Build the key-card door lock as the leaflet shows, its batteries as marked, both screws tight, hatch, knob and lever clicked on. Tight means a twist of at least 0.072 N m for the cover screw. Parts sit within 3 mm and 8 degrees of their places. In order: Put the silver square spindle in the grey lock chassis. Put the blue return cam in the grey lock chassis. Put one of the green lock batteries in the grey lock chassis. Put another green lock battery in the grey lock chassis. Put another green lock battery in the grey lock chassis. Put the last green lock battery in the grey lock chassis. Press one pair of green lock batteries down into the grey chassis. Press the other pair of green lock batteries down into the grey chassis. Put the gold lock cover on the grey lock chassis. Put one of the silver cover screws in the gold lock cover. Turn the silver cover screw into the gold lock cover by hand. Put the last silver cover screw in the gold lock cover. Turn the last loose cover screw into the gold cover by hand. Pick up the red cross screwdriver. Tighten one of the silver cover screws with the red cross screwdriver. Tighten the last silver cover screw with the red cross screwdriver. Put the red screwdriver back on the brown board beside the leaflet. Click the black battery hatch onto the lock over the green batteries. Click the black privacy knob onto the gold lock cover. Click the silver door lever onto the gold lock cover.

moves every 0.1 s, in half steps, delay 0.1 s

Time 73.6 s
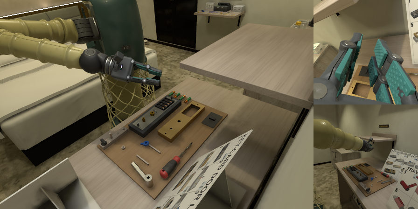C537 R493578390596527489472571435022e324531422

R497530544502470513500e513482500
R488538538502470518500e515480501
R481546534501472522500e515480501
R475554529501474528500e515478501
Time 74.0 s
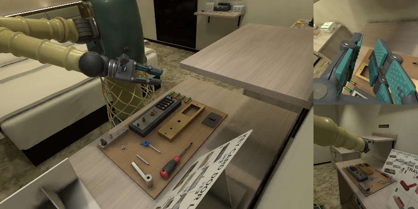C537 R491585399593537510480569430022e327528422

R466560524501478532500e515478501
R458562515500482536500e515478501
R451562506499484538500e516478502
R445562499498488540500e516476504
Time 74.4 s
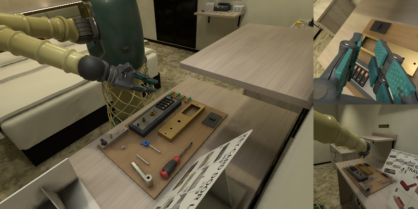C537 R483599404578557523475564427022e330524422

R441560492498492542500e514480503
R438556484495496543500e516480502
R434550476491498543500e516480502
R434544472491500542500e514480503
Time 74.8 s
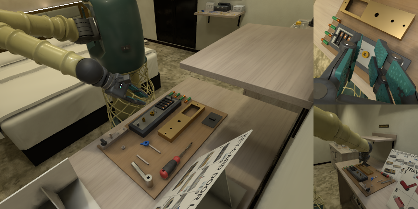C537 R469612401556579525461552424022e331521423

R437538469490502539500e516480502
R436532464488504538500e516482502
R439524463487506536500e514482503
R443520464486508533500e512484502
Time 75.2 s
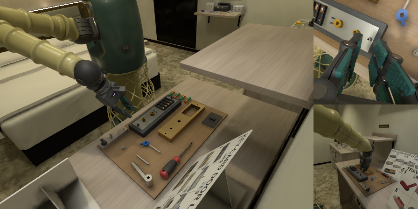C537 R454620394532593518447533422022e333518423

R446516466487508529500e512486502
R452510468489508526500e510488502
R460506470489508524500e510488502
R465502473489506519500e510488502
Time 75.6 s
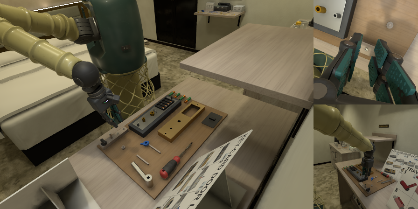C537 R442623386513599508437514424022e335515424

R472500477490504516500e506492502
R478500484493504512500e504494501
R483500488495504509500e506494500
R490500492495502507500e504494501
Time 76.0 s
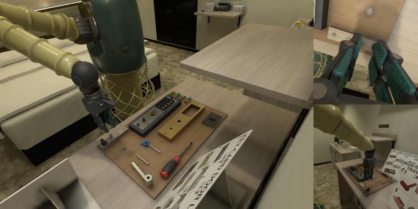C537 R436624381502600501433502426022e336514424

hold
R499500502
R500498500
hold
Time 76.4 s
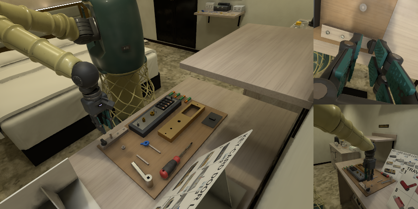C537 R435624380500600500433500426022e336514424

hold
R502524501
R500548500
R500560500e512526483
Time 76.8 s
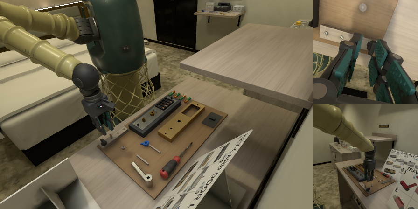C537 R435629380500600500433500426022e338516423

R502554501e510526484
R501534503
hold
hold
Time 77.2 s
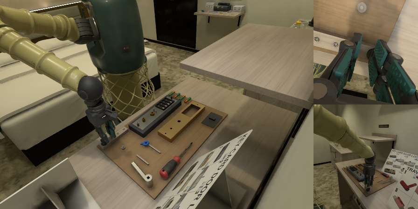C537 R435637380500600500433500426022e339519420

hold
hold
R507488509
R513480517
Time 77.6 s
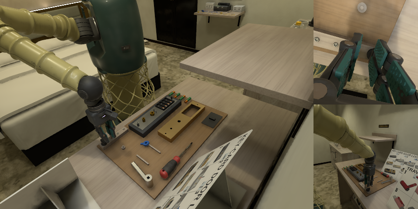C537 R436636381500600500433500426022e339518421

R514494520
R513514517
R507516509
hold
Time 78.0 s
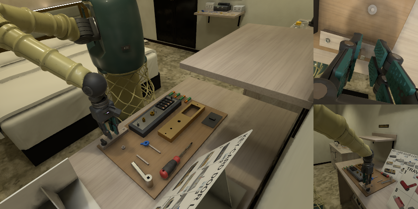C537 R438637384500600500433500426022e341517420

hold
hold
R501512503
R499524502
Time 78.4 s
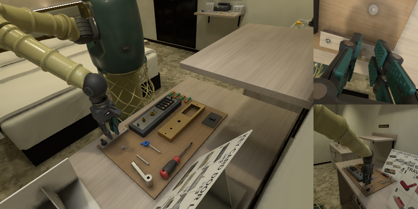C537 R438638384500600500433500426022e342518420

R499526502
R499520502e500514494
R500510500
R500504500
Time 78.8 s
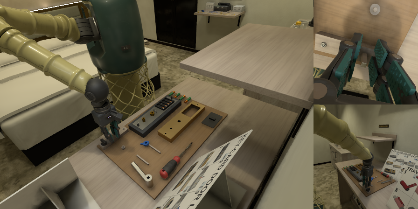C537 R438642384500600500433500426022e342520419

hold
R501500503500500500478
hold
hold
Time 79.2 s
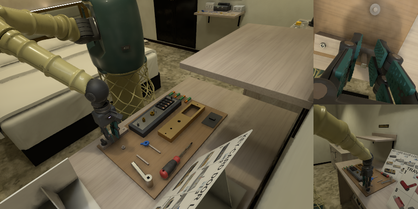C537 R438642385500600500433500426008e342520419

hold
hold
hold
R500496500
R500484500
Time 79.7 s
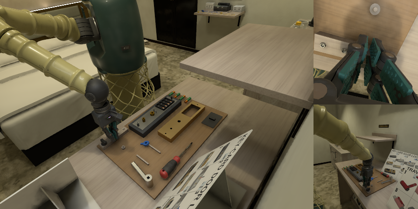C537 R438642385500600500433500426007e342520419

R502472501
R502466501
R502466501
R499480502
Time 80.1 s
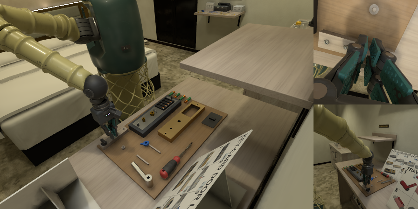C537 R438636384500600500433500426007e341517421

hold
hold
hold
R514476509e501494503
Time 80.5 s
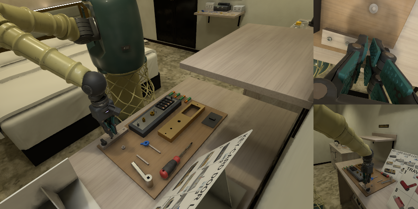C537 R438635385500600500433500426007e341516421

R533456520e511480506
R562450541e539468504
R586456561e564464500
R600466570500498500500e580466497
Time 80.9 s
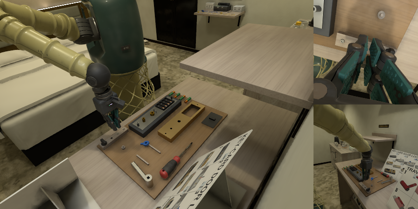C537 R447627391500600500433500426007e349510422

R603476574e587472495
R602482571501498498500e591478497
R601488568e594484498
R595500566502498501500e592488499
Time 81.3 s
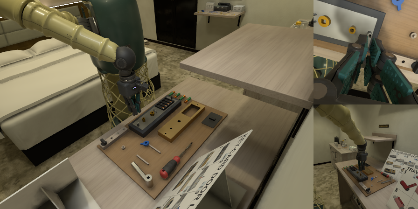C537 R470621406500600499434499425007e369505421

R583514558e586498497
R552530538501498498500e560510494
R524538517e532516493
R507526505e511514493
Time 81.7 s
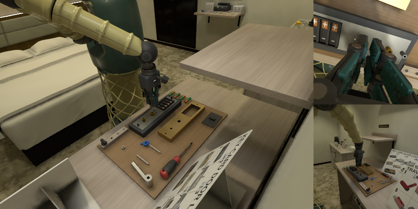C537 R485626417499600500435499424007e383506420

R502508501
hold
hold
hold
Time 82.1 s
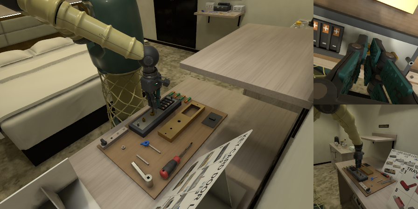C537 R485628417500600500435500424007e384506420

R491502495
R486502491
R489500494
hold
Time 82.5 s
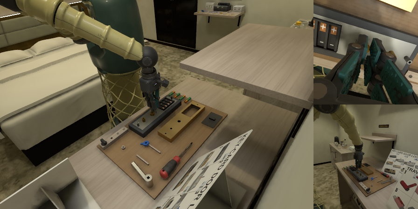C537 R483628416500600500435500424006e382506420

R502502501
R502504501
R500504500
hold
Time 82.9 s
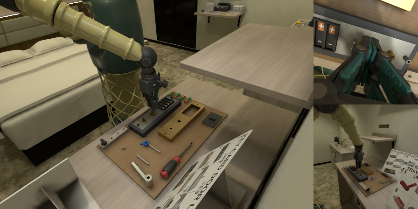C537 R483629416500600500435500424000e382507420

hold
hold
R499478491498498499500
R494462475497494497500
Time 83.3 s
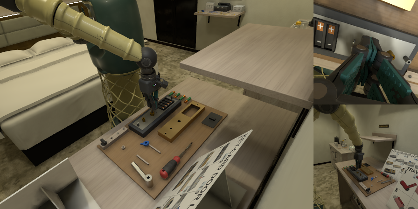C537 R483627415500600500435500424000e381506420

R488480438490486492500e462508495
R482516402485478488540e457532484
R482540385483476488500e459544479
R480548386483476488500e463548478
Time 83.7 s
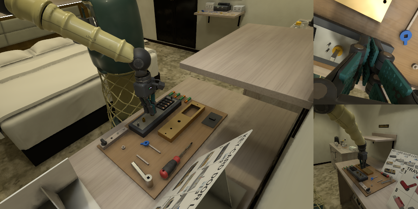C537 R480628396508599491447497416024e373511418

R482552398483476488500e470550478
R486556410484480490500e475550480
R490558435488486491500
R494552464493492495500
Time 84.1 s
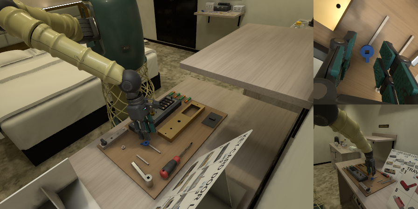C537 R477640377517597484459492409040e368522413

R498530487
hold
R502500501498500499500
R500500500
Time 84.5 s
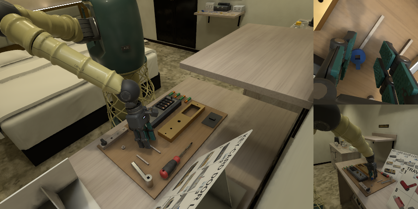C537 R477644375518597482460491409040e368523412

hold
R502504505502506501500
R505510510504510501500
R505516510501508503500
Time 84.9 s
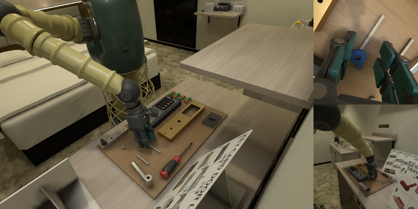C537 R477645376517597483457492410040e370523412

R502516505
R501510503500502500500
hold
hold
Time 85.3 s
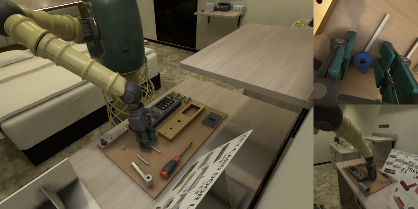C537 R477648377516597483455492411040e372524412

R500498500500500500481
Re494506498
hold
hold
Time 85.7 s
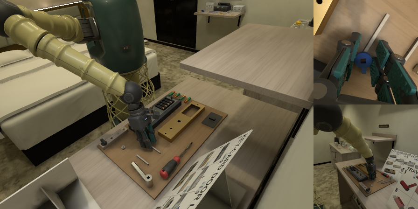C537 R477647377517597483455492411027e371524412

hold
hold
R499498502500500500490
R499488502
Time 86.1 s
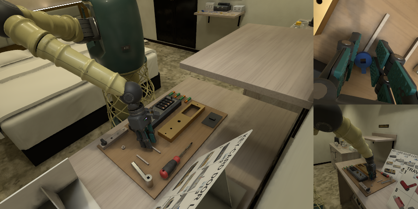C537 R477647377517597483455492411027e371524412

R502478501
R502482501
hold
hold
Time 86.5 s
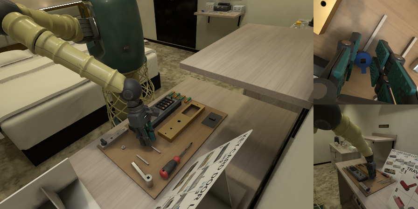C537 R477644377517597483455492411027e370523412

R500500500
hold
hold
R500480506502510501500
R500462517504526501500
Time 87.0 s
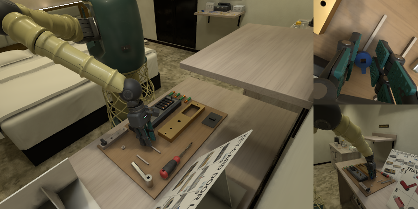C537 R477643377516597483452492412027e370521413

R501454532506550502500e517456517
R503458546508570503500e529450521
R504466555509582503500e541446523
R503470556512588502500e544448525
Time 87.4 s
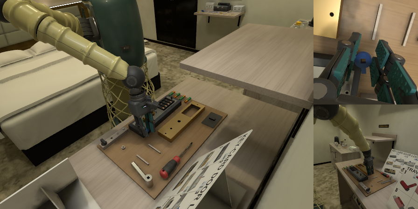C537 R477634386507598482417495444027e376511417

R502472558513592500500e542452526
R500472558511592500500e535456526
R502472558511590500500e527456527
R504472559510592495500e524458528
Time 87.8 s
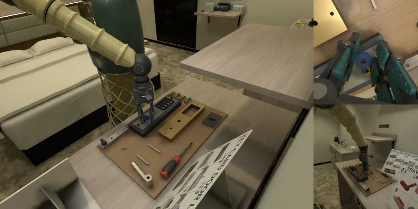C537 R477628399497599489400498509027e383500423

R502474560510592495500e517456530
R502474560509590493500e512456532
R503482556507586492500e512458532
R501494549506578494500e518464528
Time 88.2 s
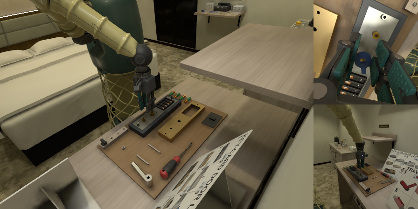C537 R478623412498600497428501570027e387490430

R501514532506554496500
R502528518503528497500
R500522506503512499500
R499506502
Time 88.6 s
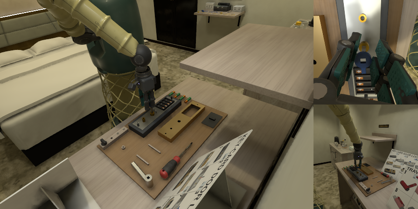C537 R478627417500600500450500587027e391488432

hold
hold
R502500501
R504504501
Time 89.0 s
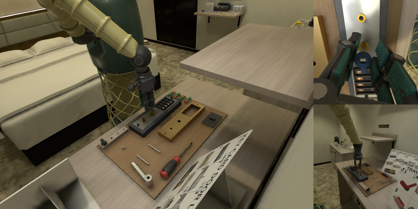C537 R478627417500600500450500587027e391488432

R501508503
R500512500
R500514500
R500512500
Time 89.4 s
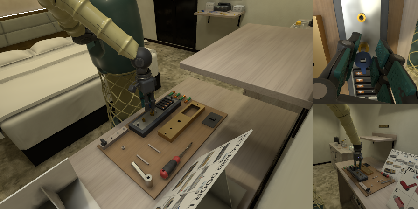C537 R478629417500600500450500587027e392489432

R500506500
hold
hold
R499516502e503510492
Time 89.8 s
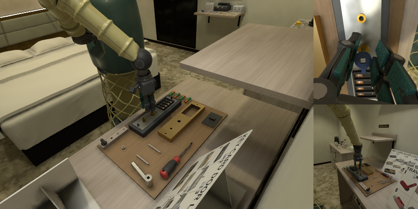C537 R478630417500600500450500587027e393489432

R499532502e510518489
R502538501e517518489
R503532499
R500518500
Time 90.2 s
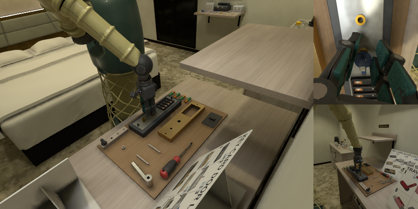C537 R478638417500600500450500587027e396493429

hold
hold
hold
hold
R502500501500500500515
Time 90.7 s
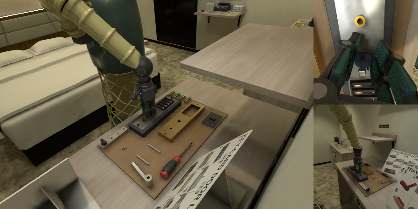C537 R478638417500600500450500587027e396493429

R502500501500500500513
hold
hold
hold
